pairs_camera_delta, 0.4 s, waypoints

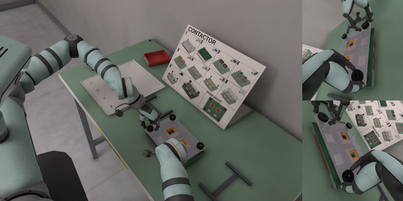R 90 209 825, 0 71 70, 48 -62 62, 21, tips 13 16 104, 13 63 105, 5 36 62. L -3 107 924, 0 71 70, -97 -18 18, 19, tips 13 -17 104, 12 -61 105, 5 -36 62. Base. Camera 1647, 0 -71 -70

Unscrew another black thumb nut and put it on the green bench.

R: position x=+0 y=+0 z=+0 grip=+1 thumb thumb_x=+0 thumb_y=+0 thumb_z=+0 index index_x=+0 index_y=+0 index_z=+0 middle middle_x=+0 middle_y=+0 middle_z=+0 | L: grip=-8 thumb thumb_x=+0 thumb_y=-7 thumb_z=+0 index index_x=+0 index_y=+8 index_z=+0 middle middle_x=+0 middle_y=+0 middle_z=+0 | base forward=+0 left=+0 turn_left=+0.0
